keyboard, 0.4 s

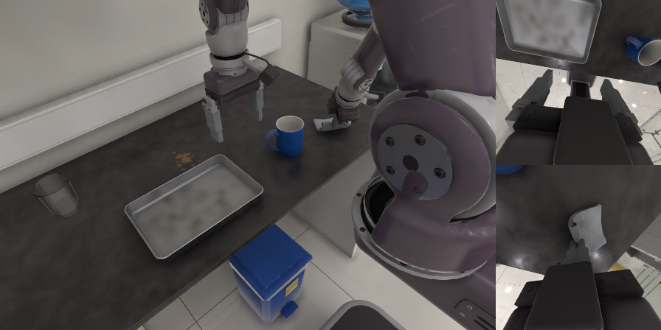R 231 567 777, -2 92 40, -6 -40 92, 4. L -49 374 532, 0 100 0, 77 0 64, 94. Camera 609, -5 68 73, 100 7 0

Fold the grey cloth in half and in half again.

R> d2 f15 s25 z2
